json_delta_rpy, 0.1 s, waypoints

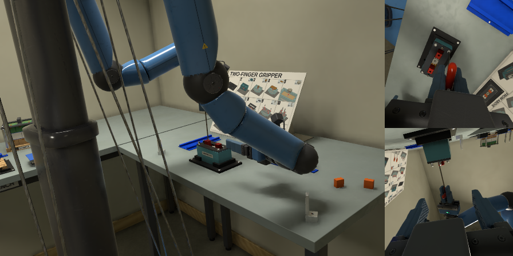R 355 -135 921, 22 98 0, -98 22 0, 80. L 432 70 993, 0 0 -100, 99 13 0, 16. Base. Camera -410 -699 1238, 68 68 -27, 68 -72 -10

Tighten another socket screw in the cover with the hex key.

{"right": {"position": {"x": 0.1, "y": 0.8, "z": 0.6}, "rotation": {"roll": -0.1, "pitch": 0.0, "yaw": -0.7}}, "left": {"position": {"x": -0.1, "y": -0.2, "z": -2.0}, "rotation": {"roll": 0.1, "pitch": 0.0, "yaw": -4.8}, "grip": 0.09}, "base": {"forward": 0.3, "left": -0.2, "turn_left": 0.0}}
